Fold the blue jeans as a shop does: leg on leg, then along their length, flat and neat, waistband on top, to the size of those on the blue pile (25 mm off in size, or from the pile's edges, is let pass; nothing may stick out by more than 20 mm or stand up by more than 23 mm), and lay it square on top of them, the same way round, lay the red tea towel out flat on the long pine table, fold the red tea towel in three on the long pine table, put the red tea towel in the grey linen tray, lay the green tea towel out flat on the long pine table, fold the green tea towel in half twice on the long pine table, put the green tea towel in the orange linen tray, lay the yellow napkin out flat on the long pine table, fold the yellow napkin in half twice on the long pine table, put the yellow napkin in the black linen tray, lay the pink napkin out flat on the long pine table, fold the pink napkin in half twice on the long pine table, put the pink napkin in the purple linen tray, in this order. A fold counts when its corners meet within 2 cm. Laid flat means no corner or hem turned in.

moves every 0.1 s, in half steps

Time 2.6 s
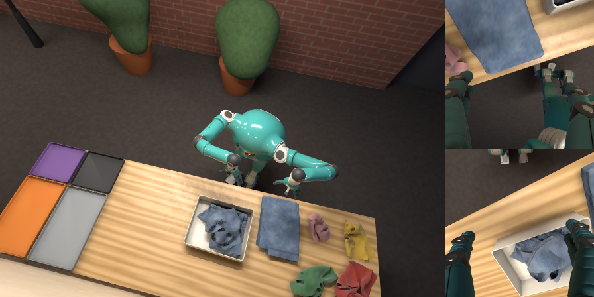C561 R534855397500600500582500442126t500425646i512574647m488574647e486830442 L617847374500600500418500558126t500575645i512426647m488426647e681823394

hold
R500494500 L500496500
R500482502e503482504 L500484502e499494492
R502466502498500500500e505466505 L502468502498500500500e501482490
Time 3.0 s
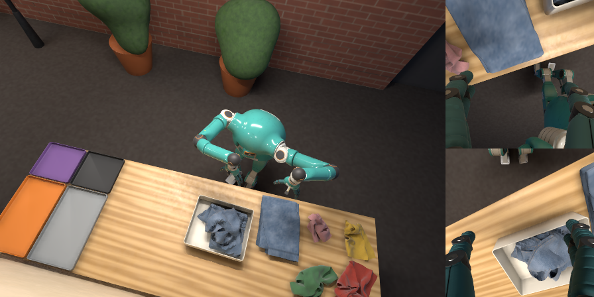C561 R535852397500600500582500442126t500425646i512574647m488574647e486828443 L617844374500600500418500558126t500575645i512426647m488426647e680822394

R502454502e507454509 L502454502e502462498
R502444502e511448508 L500444502e502440516
R500444502498500502500e513450508 L500446502500500502500e504432526
R500452502e511456508 L500452502498500502500e508436527
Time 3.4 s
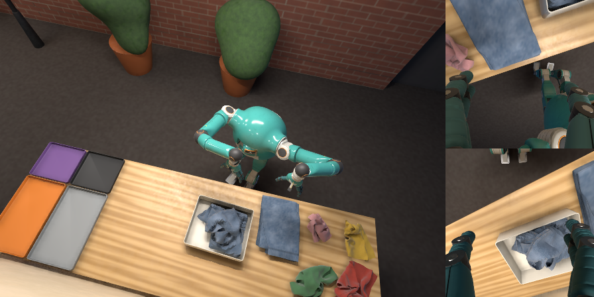C561 R535840397499600498582500442126t500425646i512574647m488574647e488817445 L618832375499600499418499558126t500575645i512426647m488426647e681810396

R500458502e510458511 L500456502e508436525
R500458500e510456513 L500458502e506432527
R500458502e512456514 L502458502e507430531
R502460502e514458514 L502460502e505428534
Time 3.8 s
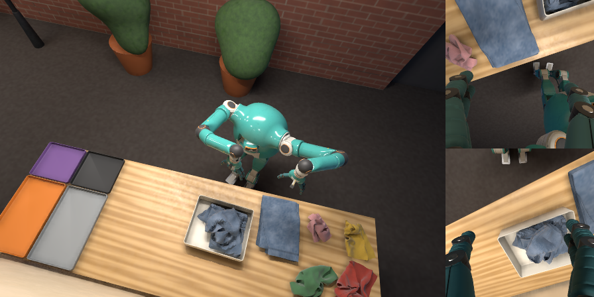C561 R535830398499600499582500442126t500425646i512574647m488574647e491808447 L618823375499600498418500558126t500575645i512426647m488426647e682796403

R502460502e516460516 L500460500e503424538
R500462500e519462517 L500460500e500420540
R498464498e521462521 L500464500e496418543
R497474496e526466523 L498472498e488418542
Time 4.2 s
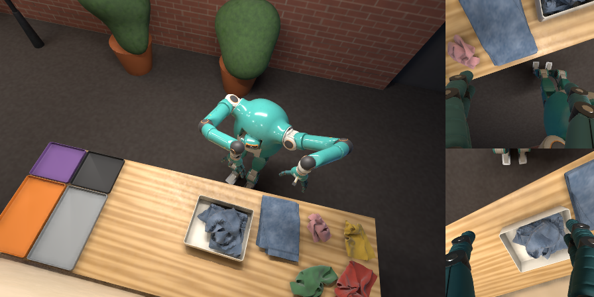C561 R535822398499600498582500442126t500425646i512574647m488574647e495799451 L618815375499600499418500558126t500575645i512426647m488426647e681778411

R497490494502500498500e526476523 L495486493502500500500e481422537
R495506495504500497500 L493502491504500497500
R495510495
hold
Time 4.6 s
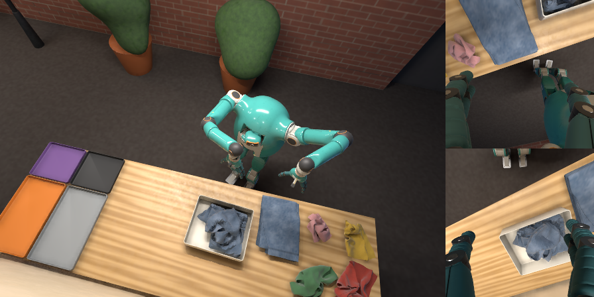C561 R534824397501600501582500442126t500425646i512574647m488574647e498797454 L617815374501600501418500558126t500575645i512426647m488426647e677767416

R502490500 L502494500
hold
E499501
E484514
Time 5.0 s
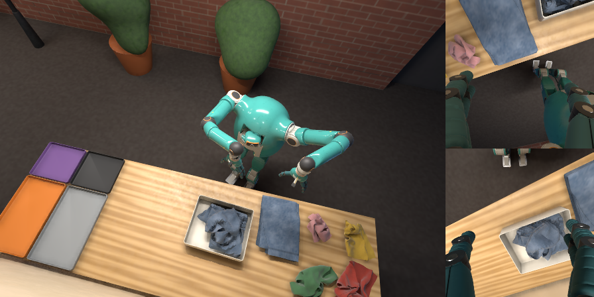C561 R535822397500600500582500442126t500425646i512574647m488574647e498796453 L617814374500600500418500558126t500575645i512426647m488426647e678767416

E457537
E431559
E420568
E433557
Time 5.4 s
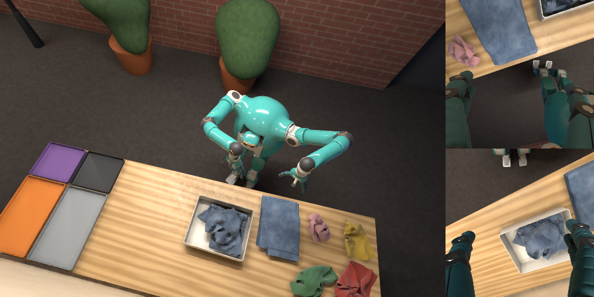C561 R534822397500600500582500442126t500425646i512574647m488574647e498796454 L617814374500600500418500558126t500575645i512426647m488426647e678767416

hold
hold
hold
hold
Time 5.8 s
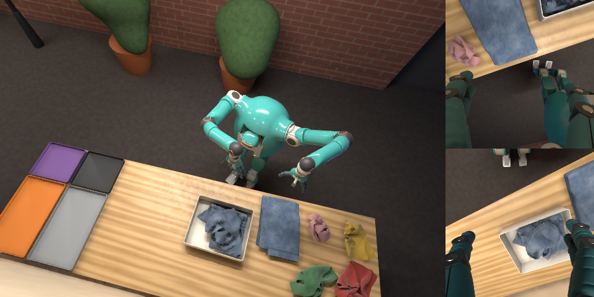C561 R534822397500600500582500442126t500425646i512574647m488574647e498796454 L617814374500600500418500558126t500575645i512426647m488426647e678767416

hold
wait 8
B501497502
B503494504
B505490507
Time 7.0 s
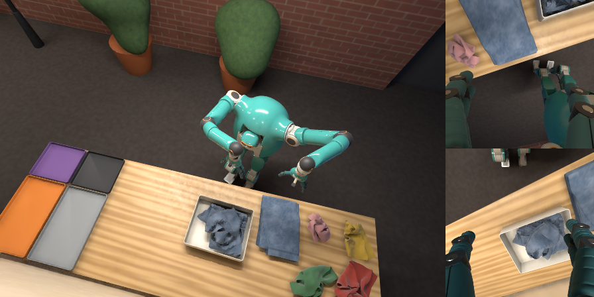C561 R534822397500600500582500443126t500425646i512574647m488574647e497796453 L617814374500600500418500557126t500575645i512426647m488426647e677768417

B507486509
B509482511
B511479513
B512476515
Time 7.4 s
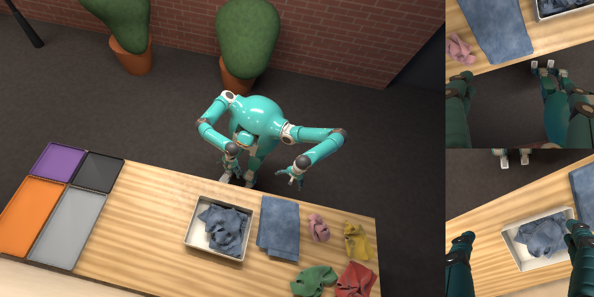C561 R528822396500600500584500446126t500425646i512574647m488574647e490796451 L612814377500600500416500554126t500575645i512426647m488426647e671768421

B513474517
B515471519
B516469521
B517467522
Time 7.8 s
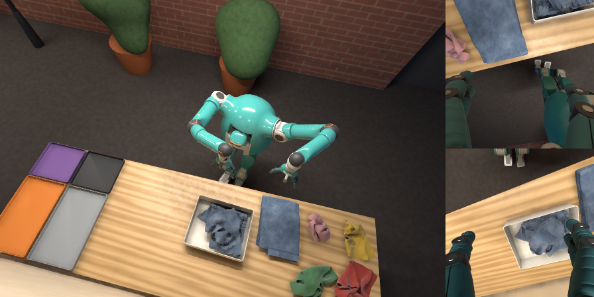C561 R519822395500600500587500451126t500425646i512574647m488574647e479796448 L604814380500600500413500549126t500575645i512426647m488426647e662768428

B518465523
B519463523
B519463524
B519462525
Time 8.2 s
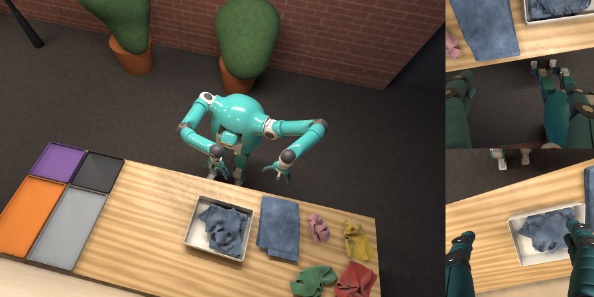C561 R509822392500600500590500457126t500425646i512574647m488574647e465796442 L594814384500600500410500543126t500575645i512426647m488426647e648768435

B520462525
B520462525
B520462525
B519463524
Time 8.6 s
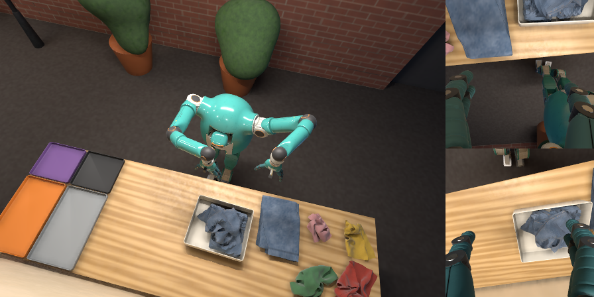C561 R498822389500600500593500464126t500425646i512574647m488574647e451796435 L584814387500600500407500536126t500575645i512426647m488426647e634768442

B518464523
B517466522
B517468521
B516470520
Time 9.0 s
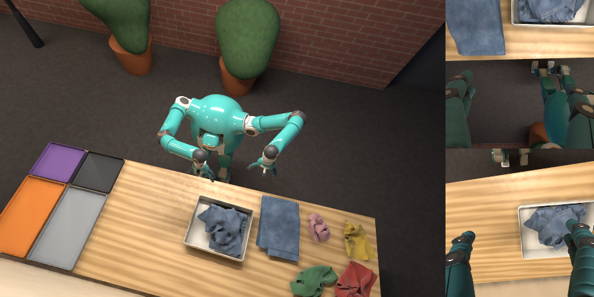C561 R489822385500600500596500471126t500425646i512574647m488574647e438796428 L575814389500600500404500529126t500575645i512426647m488426647e621768447

B514472519
B512474517
B511477514
B510481512
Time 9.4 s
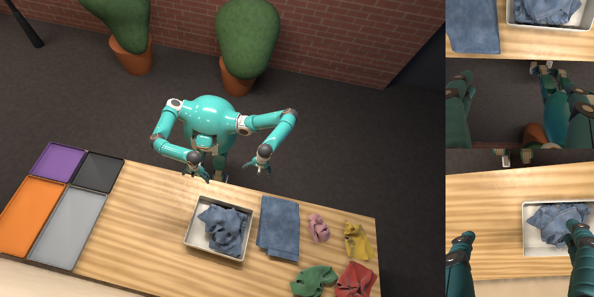C561 R482822382500600500597500475126t500425646i512574647m488574647e429796423 L568814390500600500403500525126t500575645i512426647m488426647e610768451

B508485510
B506488508
B504491506
B502495503
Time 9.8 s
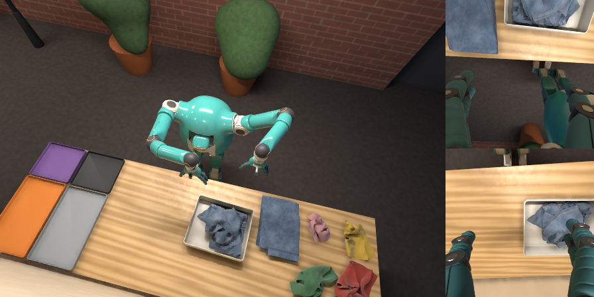C561 R479822380500600500597500477126t500425646i512574647m488574647e425796419 L565814391500600500403500522126t500575645i512426647m488426647e605768452

hold
hold
hold
L502500500
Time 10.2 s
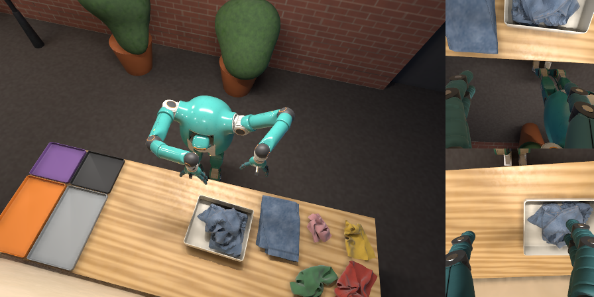C561 R480822380500600500597500477126t500425646i512574647m488574647e424796419 L565814391500600500403500523126t500575645i512426647m488426647e605767453

L505500495498498500500
L517504490494494503500
L528508482493490505500e521518505
L535512477491486507500e523522507
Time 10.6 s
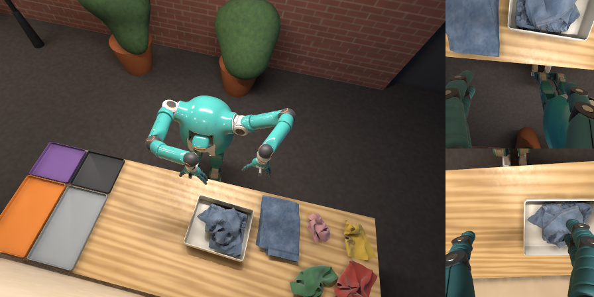C561 R479822380500600500597500477126t500425646i512574647m488574647e424796419 L569815388497600496402498517126t500575645i512426647m488426647e608770453

L543516472489484510500e529530506
L546522468489482510500e534538501
L549530461489482510500e536544497
L549540455489480510500e537552493
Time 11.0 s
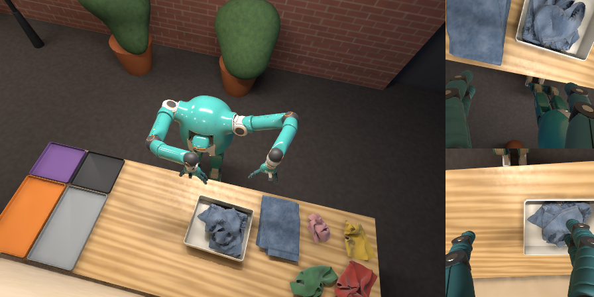C561 R479822381500600500597500477126t500425646i512574647m488574647e424796419 L579821380491599487400491504126t500575645i512426647m488426647e615778454

L544552450489480511500e536560485
L535558445489482511500e532564480
L522566441489486510500e526568470
L506574437491488509500e519570459
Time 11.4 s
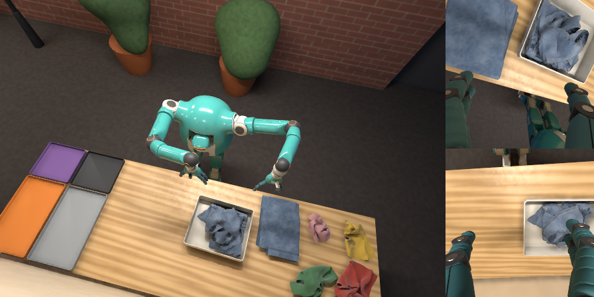C561 R479822381500600500597500477126t500425646i512574647m488574647e424796420 L586835368485596478402483493126t500575645i512426647m488426647e622792449

L487576431491492507500e510566450
L468576428491496505500e498560442
L450572428490500503500e489554435
Re499506496 L434574432492504501500e478550428
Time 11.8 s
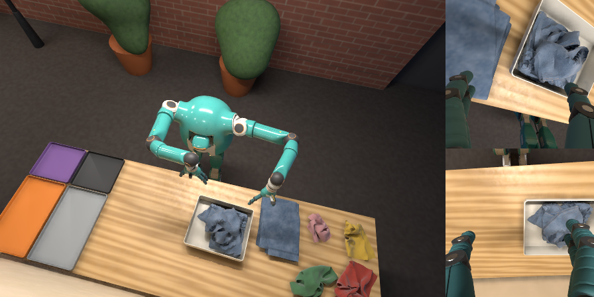C561 R479823381500600500597500477126t500425646i512574647m488574647e424796419 L578851352481594473403478492126t500575645i512426647m488426647e622806436

L421562434490506497500e468538430
L411548437487510494500e461526431
L404544446487512492500e452520430
L401540453487514492500e449512432
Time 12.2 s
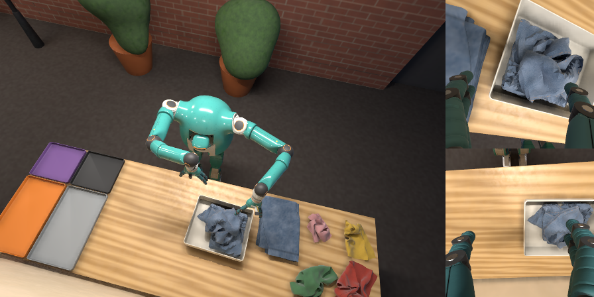C561 R479822381500600500597500477126t500425646i512574647m488574647e424796419 L558862339483593466402483501126t500575645i512426647m488426647e613813420

L403522454485514490500e448500440
L408518464486516488500e446496445
L415508471485516490500e450492454
L424504476485514490500e453488464
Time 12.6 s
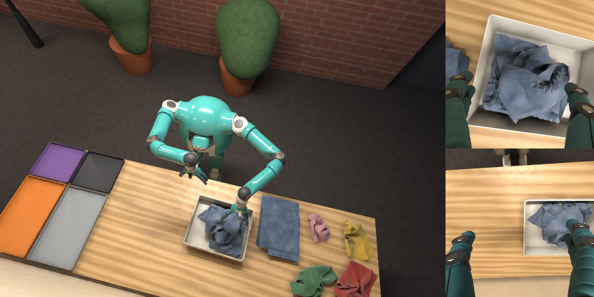C561 R479822380500600500597500477126t500425646i512574647m488574647e424796419 L539865331486590458401492514126t500575645i512426647m488426647e602812408

L435500480487512490500e458486469
L446498485489510491500e464488474
L458502489491508495500e474492483
L471496494494506497500e483490490
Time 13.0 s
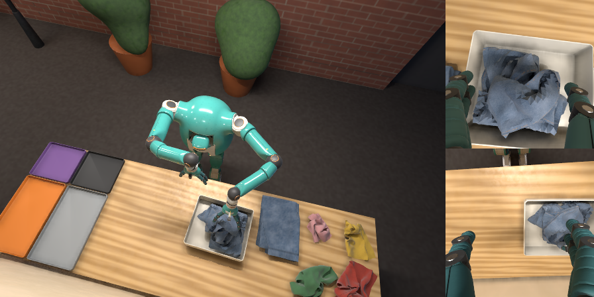C561 R479822380500600500597500477126t500425646i512574647m488574647e424796419 L528864328488587452402499522126t500575645i512426647m488426647e593810402

L486496498496504499500
L496504501
hold
hold
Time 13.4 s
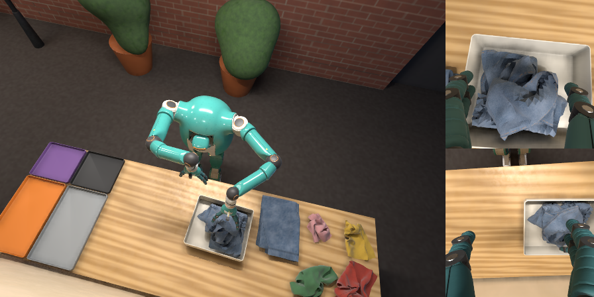C561 R479822380500600500597500477126t500425646i512574647m488574647e424796419 L527864327488587451403500523126t500575645i512426647m488426647e592809402

hold
L506504511502500498500t500495500i500505500m500505500
L513510522506500497500t500488500i500512500m500512500
L521516536512500498500t500488500i500512500m500512500
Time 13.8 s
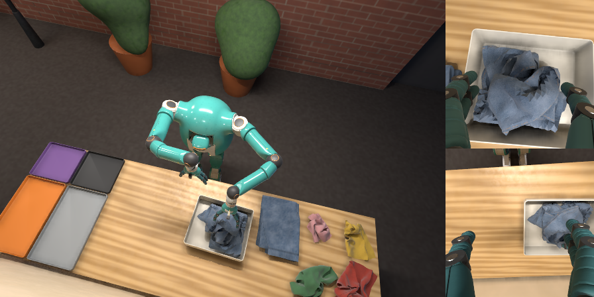C561 R479822380500600500597500477126t500425646i512574647m488574647e424796419 L529866331489588454403500523115t500567646i512435647m488435647e594809403

L526522545516500496500t500490500i500511500m500511500
L531532550522500495500t500493500i500509500m500509500
L531540552524500495500t500495500i500504500m500504500
L529546551526500495500t500495500i500504500m500504500
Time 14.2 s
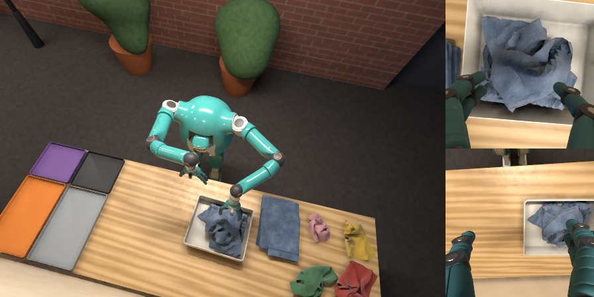C561 R479822380500600500597500477126t500425646i512574647m488574647e424796419 L535873342492594468403500523097t500558646i512444647m488444647e598809406

L526548545525500493500t500499501i500505500m500505500
L521552536525500493500t500502500i500502500m500502500
L512554527524500495500t500500499i500502500m500502500
L509560519518500496500t500487500i500509500m500509500
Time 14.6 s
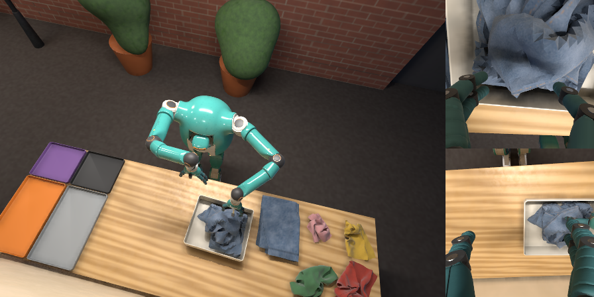C561 R479822380500600500597500477126t500425646i512574647m488574647e424796419 L539885350496599485403500523093t500557646i512447647m488447647e598813405

L506562511512500496500t500497500i500499500m500499500
L503560508508500499500t500501500
L501554508504500499500t500505499e493518495
L501542506504500499500
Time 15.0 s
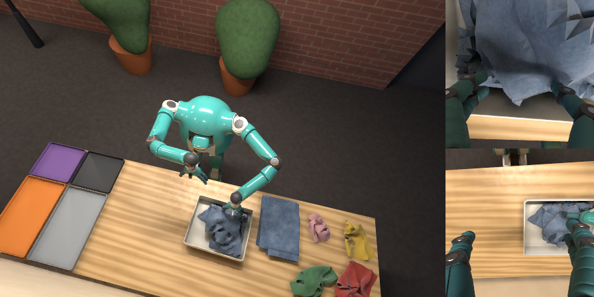C561 R479822380500600500597500477126t500425646i512574647m488574647e424796419 L540897352498600491403500523092t500555646i512446647m488446647e596818404

L498528502
L498516500
hold
hold
L500500500
